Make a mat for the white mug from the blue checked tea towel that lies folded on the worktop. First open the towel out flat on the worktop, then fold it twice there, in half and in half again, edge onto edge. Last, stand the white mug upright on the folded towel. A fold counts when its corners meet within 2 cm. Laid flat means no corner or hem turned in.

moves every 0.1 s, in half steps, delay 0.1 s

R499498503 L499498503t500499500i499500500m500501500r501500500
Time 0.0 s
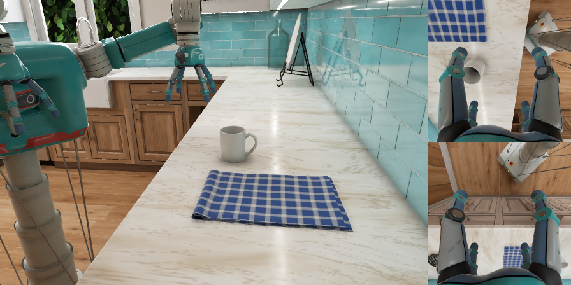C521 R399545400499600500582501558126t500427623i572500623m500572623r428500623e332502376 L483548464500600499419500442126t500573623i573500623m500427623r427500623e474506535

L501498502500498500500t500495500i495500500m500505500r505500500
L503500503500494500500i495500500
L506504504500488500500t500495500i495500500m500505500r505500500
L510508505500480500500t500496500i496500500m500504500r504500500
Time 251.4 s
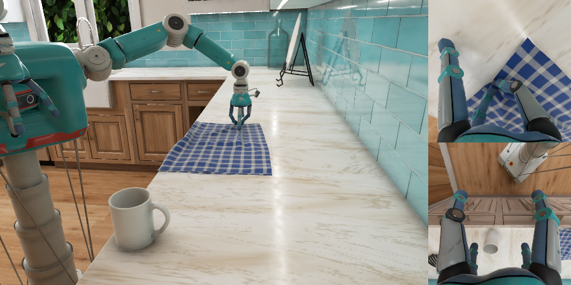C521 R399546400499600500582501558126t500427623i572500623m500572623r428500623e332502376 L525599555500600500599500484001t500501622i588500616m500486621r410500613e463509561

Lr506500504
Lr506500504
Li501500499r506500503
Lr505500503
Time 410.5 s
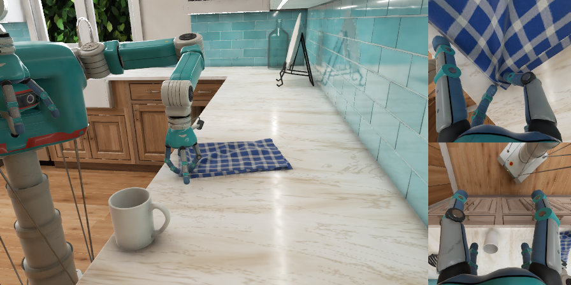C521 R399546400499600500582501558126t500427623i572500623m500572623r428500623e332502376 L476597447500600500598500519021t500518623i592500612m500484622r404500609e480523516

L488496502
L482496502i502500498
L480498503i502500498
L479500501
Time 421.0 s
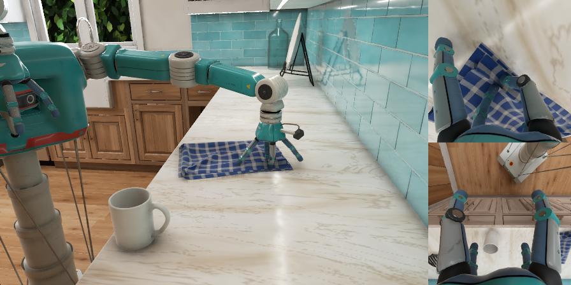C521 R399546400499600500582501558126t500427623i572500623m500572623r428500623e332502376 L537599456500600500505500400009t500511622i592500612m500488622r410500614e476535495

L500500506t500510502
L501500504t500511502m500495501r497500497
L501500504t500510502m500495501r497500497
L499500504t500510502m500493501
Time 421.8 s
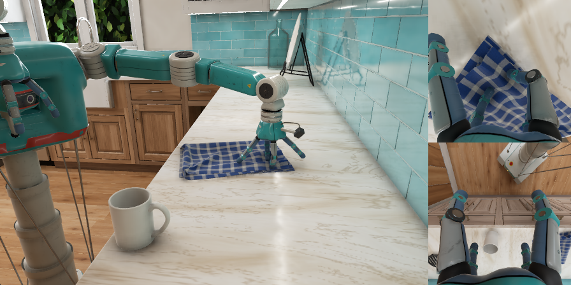C521 R399545400499600500582501558126t500427623i572500623m500572623r428500623e332502376 L538598458500600500505500400036t500526623i596500609m500477623r410500614e477535496

Lt500494499i498500502m500511497r495500496
L499496503t500486495i495500504m500521491r498500498
L499482503t500480490m500528484r503500502
L499468503502496499500t500486493i495500504m500518490r506500504
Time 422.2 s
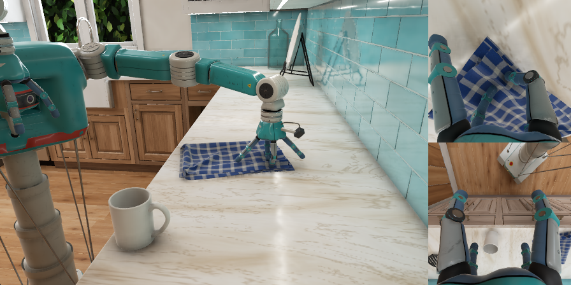C521 R399546400499600500582501558126t500427623i572500623m500572623r428500623e332502376 L538598458500600500505500400022t500520621i595500610m500485620r406500611e477535497

L498462505500488500500t500509505i504500497m500484508r496500496
L496464506500480500500i505500496r494500495
L496466508500472500500
L496470508500468500500m500491503
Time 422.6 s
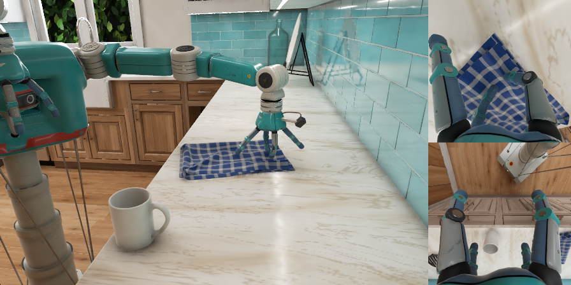C521 R399546400499600500582501558126t500427623i572500623m500572623r428500623e332502376 L538591459500600500516500401023t500520622i596500609m500483622r405500610e478531499

L494472508500468500500t500501500
L494474508500472500500
L496478508500478500500
L497486503500486500500
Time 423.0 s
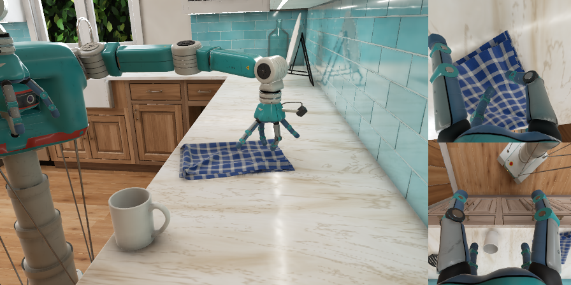C521 R399546400499600500582501558126t500427623i572500623m500572623r428500623e332502376 L537585461500600500538500408030t500522623i595500609m500478623r404500608e479528503

L499492503500494500500
hold
hold
L496498501t500501500m500499500
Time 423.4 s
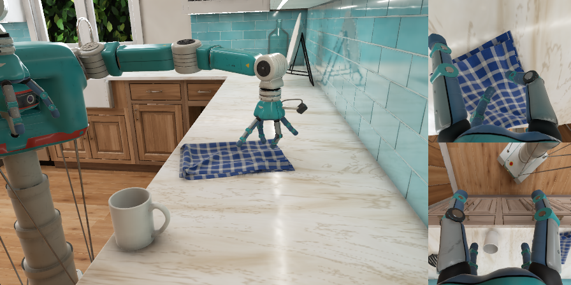C521 R399546400499600500582501558126t500427623i572500623m500572623r428500623e332502376 L537584461500600500542500409031t500522623i595500609m500478623r404500608e479527504

L484496495500498500500t500509500m500491500
L466494486t500515500m500485500
L440490474500496500500m500487500
L418488465500494500500
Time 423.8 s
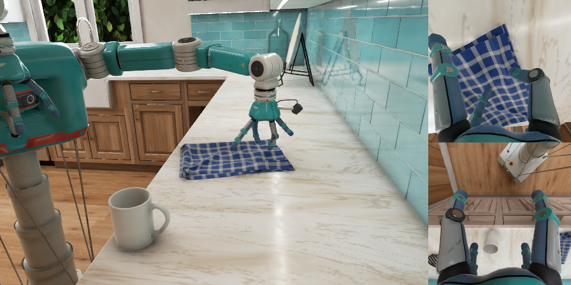C521 R399546400499600500582501558126t500427623i572500623m500572623r428500623e332502376 L532584459500600501544500410050t500532623i595500609m500469623r404500608e479526507

L405488458498492501500
L403488457498492501500
L400486456500492500500
L400486456500492500500e498482494
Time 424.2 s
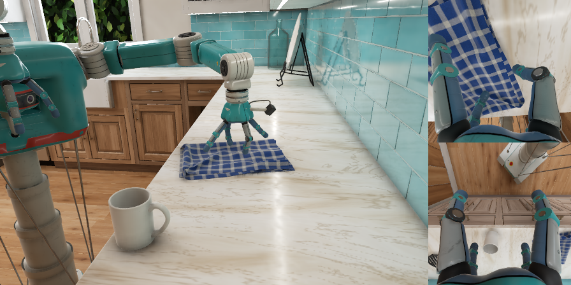C521 R399546400499600500582501558126t500427623i572500623m500572623r428500623e332502376 L511582449501600500549500413060t500537623i595500609m500463623r404500608e479522514

L400488456501492502500
L400488456499492503500
L402488455498494501500
L405486456500494500500
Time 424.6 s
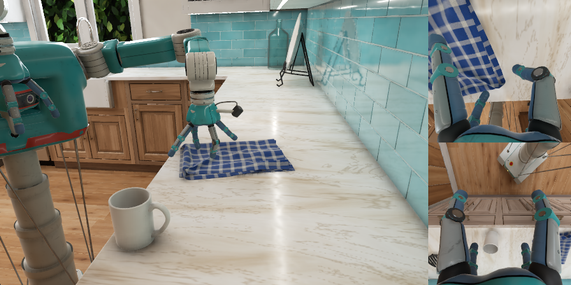C521 R399546400499600500582501558126t500427623i572500623m500572623r428500623e332502376 L489580439500600500554500416060t500537623i595500609m500463623r404500608e479519511

L408488460500494500500
L420490464500494500500
L445490476
L469494489501496502500
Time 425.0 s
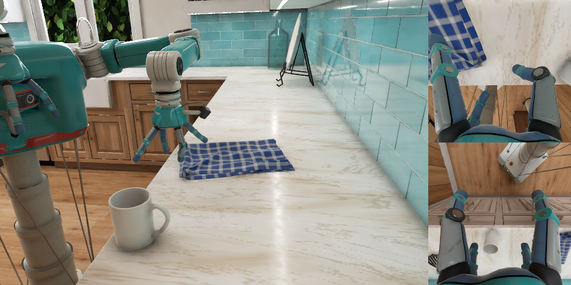C521 R399546400499600500582501558126t500427623i572500623m500572623r428500623e332502376 L471578430501600500557499418060t500537623i595500609m500463623r404500608e478519503

L486496496
L496496499498500501500
hold
hold
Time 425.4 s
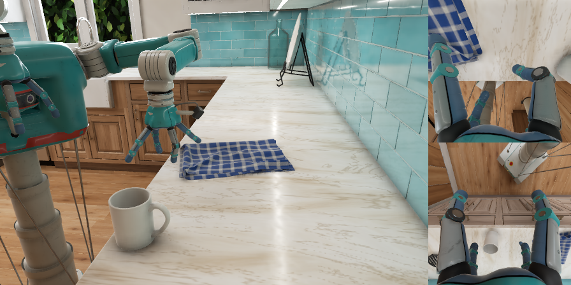C521 R399546400499600500582501558126t500427623i572500623m500572623r428500623e332502376 L468577429500600500558500419060t500537623i595500609m500463623r404500608e477519501

hold
Lt500505502i498500502m500495501r503500503
Lt500517504i490500507m500483503r510500508
Lt500528502i482500512m500474502r518500513
Lt500526499i480500511m500470498r520500512
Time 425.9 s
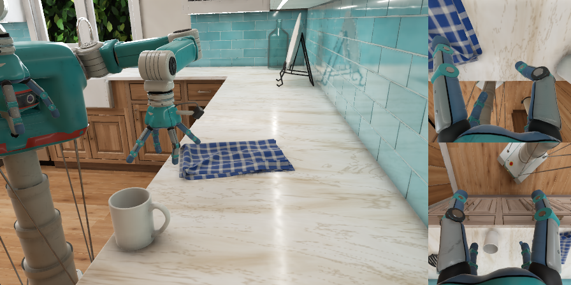C521 R399546400499600500582501558126t500427623i572500623m500572623r428500623e332502376 L468578429500600500558500419081t500548626i590500614m500454626r409500613e478519501

Lt500519497m500478497r515500508
Lt500510497r509500504
hold
Li499500501
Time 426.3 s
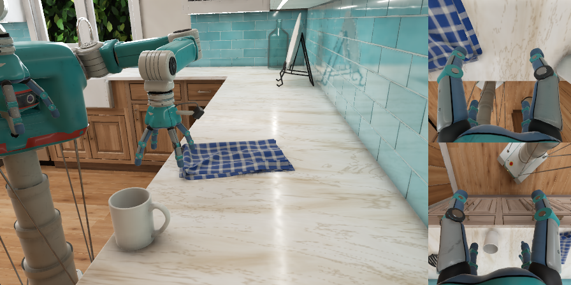C521 R399546400499600500582501558126t500427623i572500623m500572623r428500623e332502376 L468578429500600500558500419126t500571624i573500622m500427623r426500623e478519501

L497496499t500496500i494500501m500504500r505500500
L494484483t500494500m500510500r510500500
L491470461i495500500r504500500
L485462438t500497499i496500499m500503499r504500499
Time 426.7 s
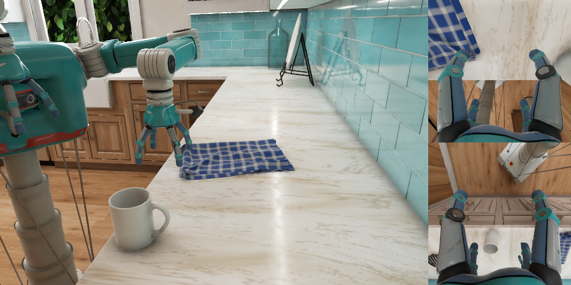C521 R399546400499600500582501558126t500427623i572500623m500572623r428500623e332502376 L467575426500600499558499419120t500567623i568500624m500434624r434500624e477519499

L482460422t500497500i496500500m500502500r503500500
L480468412499500498500i496500500m500501500
L479480408497500497500t500499501i496500501m500504501r503500501
L478490406t500493502i487500502m500513502r512500502
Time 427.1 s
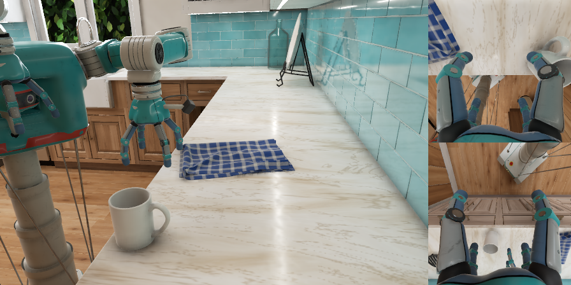C521 R399546400499600500582501558126t500427623i572500623m500572623r428500623e332502376 L464569408500600499558499419114t500564623i563500623m500437623r437500623e471517483

L478496406496500499500t500499500i497500500m500502500r502500500
L479498408495500498500t500494501i491500501m500509501r509500501
L481498413495500498500t500502499i506500499m500493499r494500499
L484496434495500498500t500502499i506500499m500494499r494500499
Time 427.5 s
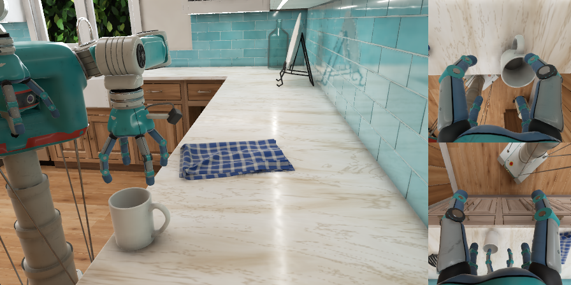C521 R399546400499600500582501558126t500427623i572500623m500572623r428500623e332502376 L459568387501600497558497419102t500560624i555500624m500445625r444500625e458518463

L490496457
L495498480m500497499r497500499
L499496496
hold
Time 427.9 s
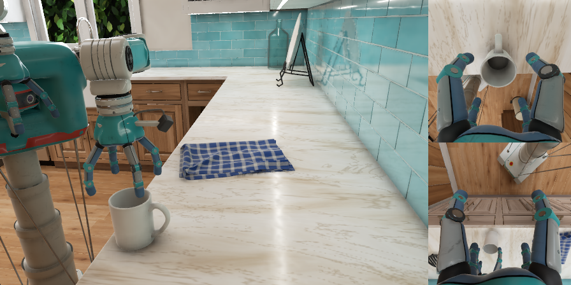C521 R399546400499600500582501558126t500427623i572500623m500572623r428500623e332502376 L457568379502600496558495419111t500563623i562500623m500438624r438500624e446519453

L501496502
hold
L499502503t500496500i497500500m500503500r504500500
L499520503502500499500t500494501i495500501m500504501r505500501
L501538502503500501500t500489501i486500502m500513502r513500502
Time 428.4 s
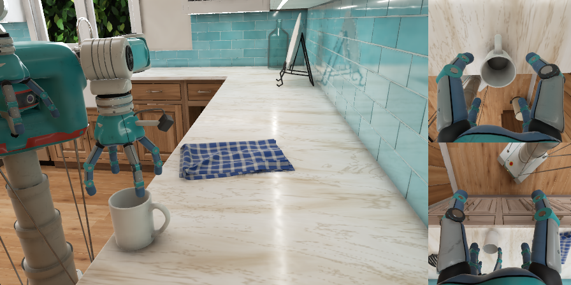C521 R399546400499600500582501558126t500427623i572500623m500572623r428500623e332502376 L457569379502600495558495419110t500562623i562500623m500438623r438500623e447519453

L499554503505500502500t500499500i498500500m500502500r502500500
L499560503505500502500t500495500i490500500m500510500r510500500
L499554503504500501500t500504499i505500498m500496498r495500498
L499542503i505500499r495500499
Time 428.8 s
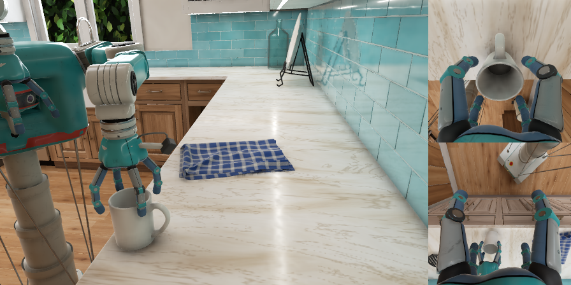C521 R399546400499600500582501558126t500427623i572500623m500572623r428500623e332502376 L458580379500600499558499419096t500555624i554500624m500446624r446500624e445526451

L501522502m500494499
L499504503500500500500
L498496501t500501500
L498496501t500492500i496500500m500505500r504500500
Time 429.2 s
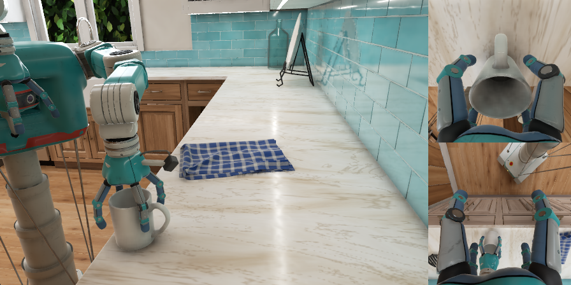C521 R399546400499600500582501558126t500427623i572500623m500572623r428500623e332502376 L458586379500600500558500419103t500558623i558500623m500442623r442500623e443529450

Lt500486500i489500500m500512500r511500500
Lt500488500i489500500m500512500r512500500
Li489500500m500512500r511500500
Lt500497500i488500500m500512500r512500500
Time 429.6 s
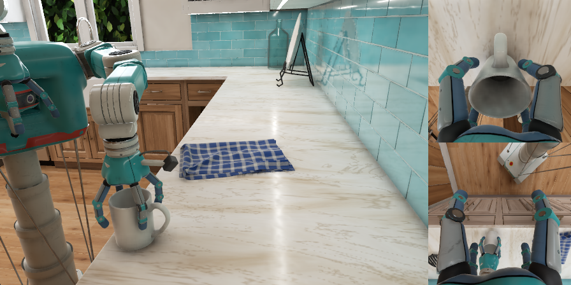C521 R399546400499600500582501558126t500427623i572500623m500572623r428500623e332502376 L458586379500600500558500419083t500547623i550500623m500451623r450500623e443529450

Li488500500m500512500r512500500
Lt500507500i496500500m500501500r504500500
Lt500499500i491500499m500510499r509500499
Lt500491499i480500495m500520495r520500495
Lt500483498i473500493m500527493r527500493
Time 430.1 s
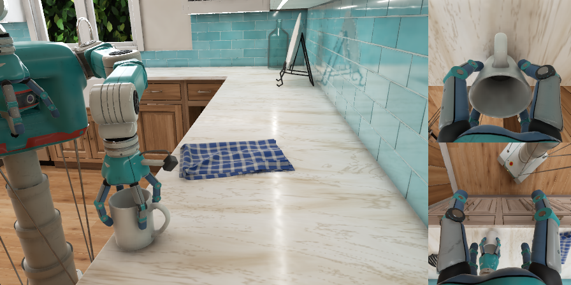C521 R399546400499600500582501558126t500427623i572500623m500572623r428500623e332502376 L458586379500600500558500419078t500548623i543500624m500458623r456500624e443529450

Lt500487498
Li474500493m500525493r526500493
hold
hold
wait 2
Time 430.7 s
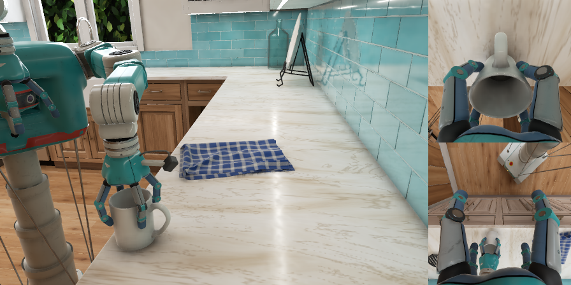C521 R399546400499600500582501558126t500427623i572500623m500572623r428500623e332502376 L458586379500600500558500419072t500544623i542500623m500459623r458500623e443529450

L498494501
hold
hold
hold
L503468509
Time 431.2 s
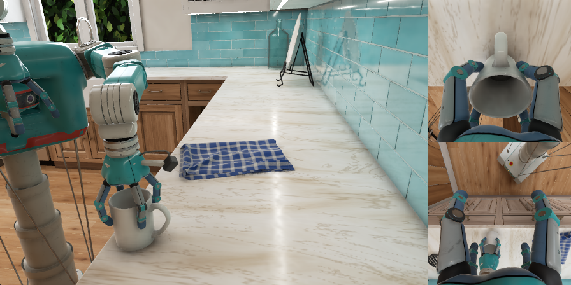C521 R399546400499600500582501558126t500427623i572500623m500572623r428500623e332502376 L458586379500600500558500419072t500544623i542500623m500460623r458500623e443529450

L509442520
L520434540
L531442561
L544460578
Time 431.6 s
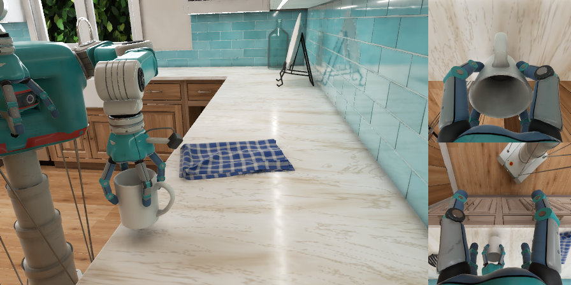C521 R399546400499600500582500558126t500427623i572500623m500572623r428500623e332502376 L461576385501600500558500419072t500544623i542500623m500460623r458500623e450524455

L552482590501500502500
L554494596
L555494598
L554494596
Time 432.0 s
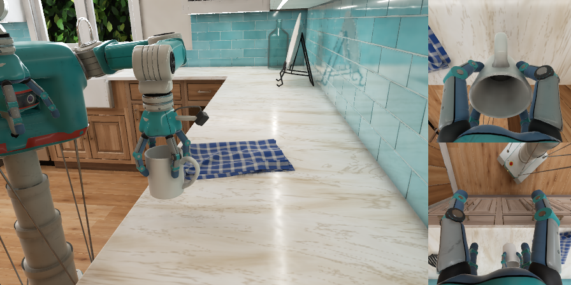C521 R399546400499600500582501558126t500427623i572500623m500572623r428500623e332502376 L473573405500600500558500419072t500544623i542500623m500460623r458500623e467520474

L554492596
L556494595
L556494595e522486590
L553494594
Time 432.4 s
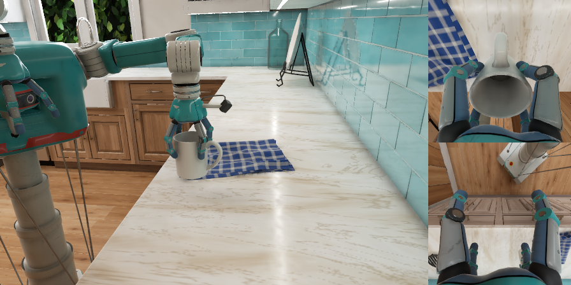C521 R399546400499600500582501558126t500427623i572500623m500572623r428500623e332502376 L485572426500600500558500419072t500544623i542500623m500460623r458500623e476519495

L554494596
L554494596i474499493r526499493
L554492596i474499493r526499493
L556492595i474499493r526499493
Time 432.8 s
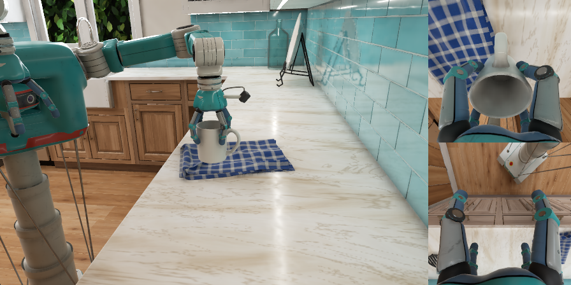C521 R399546400499600500582501558126t500427623i572500623m500572623r428500623e332502376 L498572447500600500558500418072t500544623i542500623m500460623r458500623e479516514

L553496592i474499493r526499493
L546502579i474498493r526498493
L537510564i474498493r526498493
L526518546i474498493r526498493
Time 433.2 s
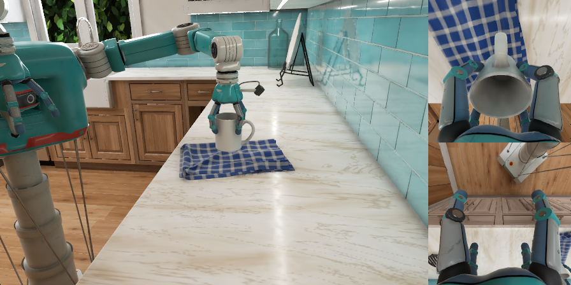C521 R399546400499600500582501558126t500427623i572500623m500572623r428500623e332502376 L509573465500600500558500418072t500544623i542500623m500460623r458500623e477515529

L517522532i474498493r526498493
L508512518i474498493r526498493
Li474498493r526498493
Li474498493r526498493
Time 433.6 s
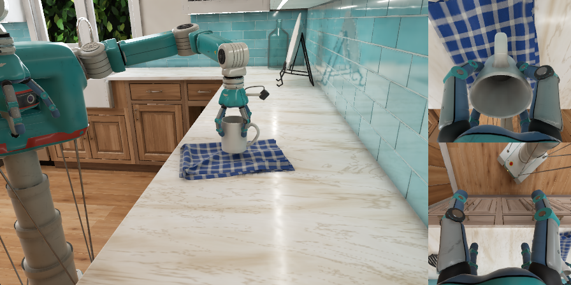C521 R399546400499600500582501558126t500427623i572500623m500572623r428500623e332502376 L513577471500600500558500418072t500544623i542500623m500460623r458500623e477516534

Li474498493r526498493
L498498501i474498493r526498493
L498508501i474498493r526498493
L498516501i474498493r526498493
L499518503i474498493r526498493
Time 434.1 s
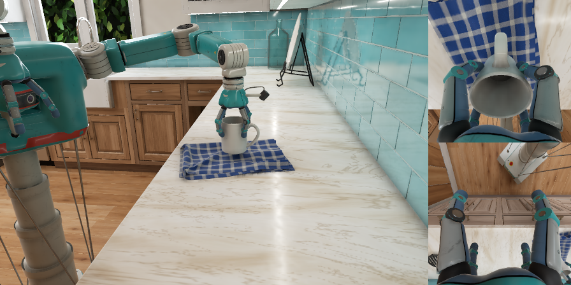C521 R399546400499600500582501558126t500427623i572500623m500572623r428500623e332502376 L513578471500600500558500418072t500544623i542500623m500460623r458500623e477516533

L499516503i474498493r526498493
L496512501i474498493r526498493
L498508501i474498493r526498493
L498506501i474498493r526498493
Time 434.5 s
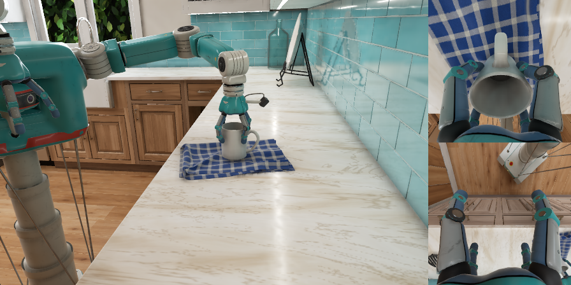C521 R399546400499600500582501558126t500427623i572500623m500572623r428500623e332502376 L512583471500600500558500418072t500544623i542500623m500460623r458500623e477518533

L499506503i474498493r526498493
L499502503i474498493r526498493
Li474498493r526498493
Li474497493r526497493
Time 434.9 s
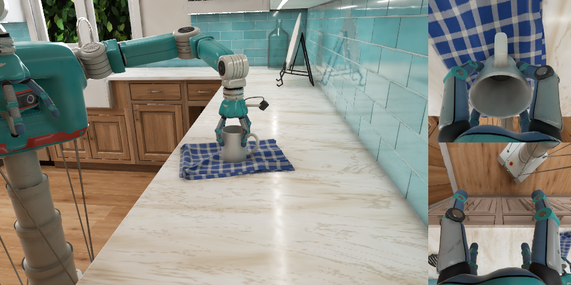C521 R399546400499600500582501558126t500427623i572500623m500572623r428500623e332502376 L512585471500600500558500418072t500544623i542500623m500460623r458500623e477518533

Li474497493r526497493
Li474497493r526497493
Li474497493r526497493
L498498501i474497493r526497493
Li474497493r526497493
L499498503i474497493r526497493
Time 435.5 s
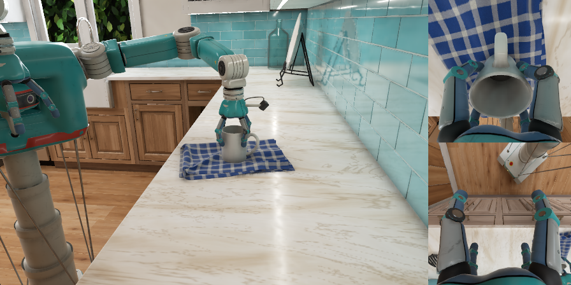C521 R399546400499600500582501558126t500427623i572500623m500572623r428500623e332502376 L512585471500600500558500418072t500544623i542500623m500460623r458500623e477518533

Li474497493r526497493
Li474497493r526497493
Li474497493r526497493
Li474497493r526497493
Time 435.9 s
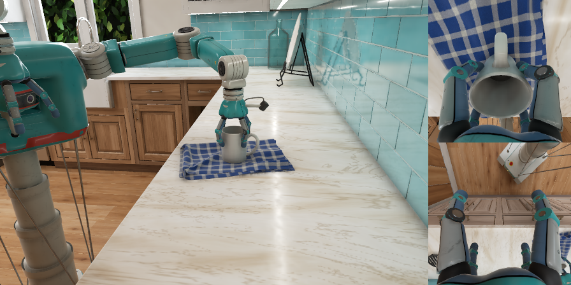C521 R399546400499600500582501558126t500427623i572500623m500572623r428500623e332502376 L512585471500600500558500418072t500544623i542500623m500460623r458500623e477519533

Li475497494r525497494
L498498501t500494499i488498498m500512498r512499498
Lt500501500i500500501m500500501r500500501
Lt500502500i502500500m500498500r498500500
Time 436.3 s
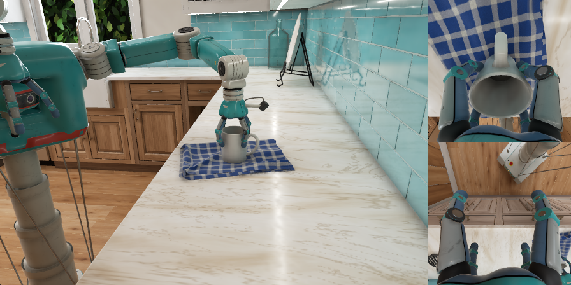C521 R399546400499600500582501558126t500427623i572500623m500572623r428500623e332502376 L512586471500600500558500419072t500545623i543500623m500459623r457500623e477519533

Lt500503500i503500500m500497500r497500500
Lt500504500i503500500m500497500r497500500
Lt500508500i509500500m500490500r491500500
Lt500512500i514500500m500484500r486500500
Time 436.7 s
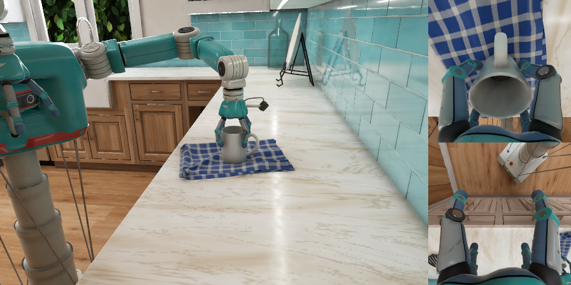C521 R399546400499600500582501558126t500427623i572500623m500572623r428500623e332502376 L512586471500600500558500418080t500549623i546500624m500456624r454500623e477519533

hold
hold
hold
hold
